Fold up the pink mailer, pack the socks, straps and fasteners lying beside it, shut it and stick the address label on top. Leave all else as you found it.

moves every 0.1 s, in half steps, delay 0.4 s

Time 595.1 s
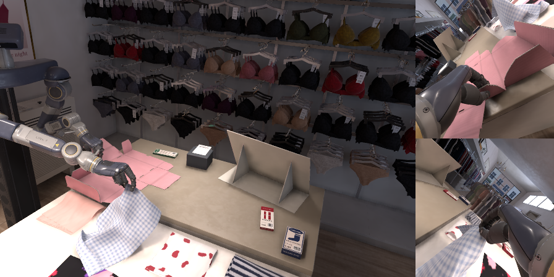C524 R441652472554583484582444487000t519545622i523554624m506554625r490543555l478542550e318601485 L369687580517598492411519541000t514459624i525447625m503446626r490457556l478459551e278679629

Lm499514492
hold
hold
hold
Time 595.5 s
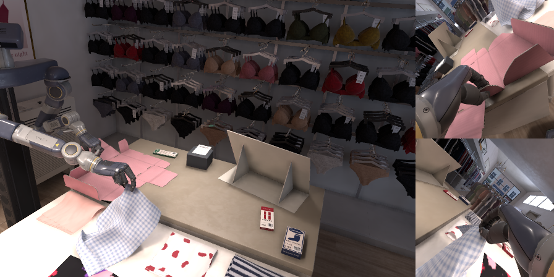C524 R441652472554583484582444487000t519545622i523554624m506554625r490543555l478542550e318601485 L365688582512599494410514542000t514459624i525448626m505447625r490457556l478459551e275677628

hold
R497498516
R500496527
R501496530
R504494528
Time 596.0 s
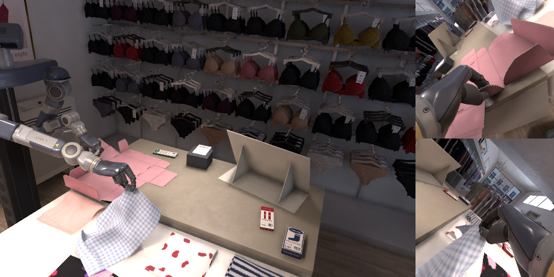C524 R441652472554583484582444487000t519545622i523554624m506554625r490543555l478542550e318602485 L365688582512599494410514542000t515459624i525447626m506447625r490457556l478459551e275677628

R503496530
R503496530 Li495515493
R503500530
R505502533
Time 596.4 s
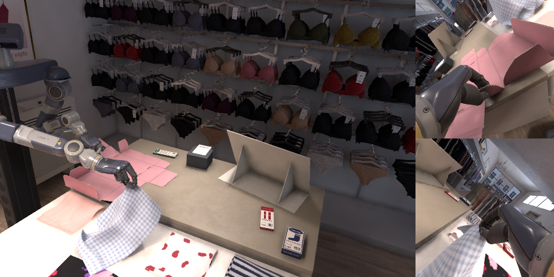C524 R442652476554583483582444487000t519545622i523554624m506554625r490543555l478542550e318604484 L365688582512599494410514542000t515459624i525447626m506447625r490457556l478459551e275677628

R505502533
R505502531
R504504528
R502504528
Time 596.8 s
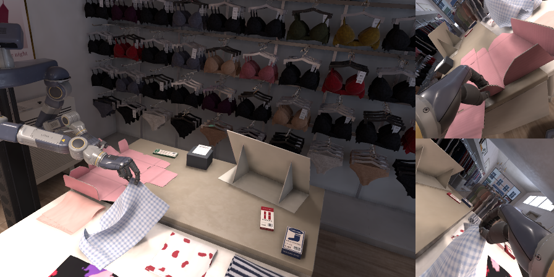C524 R443651482554583483582444487000t518545622i523554624m506554625r490543555l478542550e319606485 L365688582512599494410514542000t514459624i523447626m506447625r490457556l478459551e275677628

R501500517
hold
R498498501
hold
